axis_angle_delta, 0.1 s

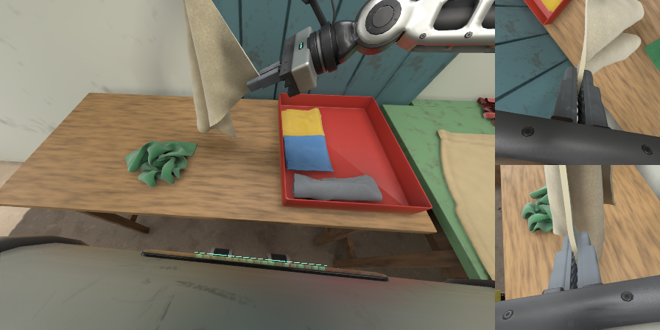R 441 21 1065, 14 83 -54, 99 -11 9, 3. L 482 149 1247, 24 -34 -91, -52 74 -42, 4. Base. Head 5 58. Camera 109 6 1269, 53 5 -85, 9 -100 0

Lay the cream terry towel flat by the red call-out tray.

right position: 0.7 -1.2 1.3; rotation: -0.98 -0.18 0.00 5.5; gripper: 0.3
left position: 0.2 1.0 -0.3; rotation: -0.17 0.28 0.95 6.9; gripper: 0.6
base: 0.0 0.0 0.0
